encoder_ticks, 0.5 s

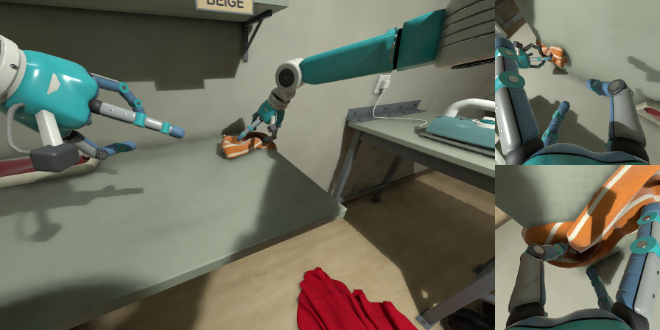R joints 69 42 -73 62 76 -47 14, 671 -239 806, 46 20 -87, 80 33 50, 45, tips 0 -29 123, 96 0 108, 0 29 123, -96 0 108. L joints 47 40 -48 128 32 -75 45, 464 69 929, 62 -45 -64, -52 38 -76, 40, tips 0 27 123, 96 0 109, 0 -26 123, -93 0 111. Torso joints 407. Base. Head -18 32. Camera 162 -28 1021, 81 -26 -53, -31 -95 0
2833,2527,1217,2755,2911,1513,2210,45,0,-29,123,96,0,108,0,29,123,-96,0,108,2586,2500,1507,3503,2411,1192,2554,40,0,27,123,96,0,109,0,-26,123,-93,0,111,407,0,0,2048,1843,2412

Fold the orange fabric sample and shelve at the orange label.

2834,2517,1216,2750,2905,1514,2217,20,0,-17,122,96,0,109,0,16,121,-95,0,109,2586,2500,1507,3503,2411,1192,2554,40,0,26,123,97,0,109,0,-26,123,-96,0,108,407,0,0,2048,1843,2411
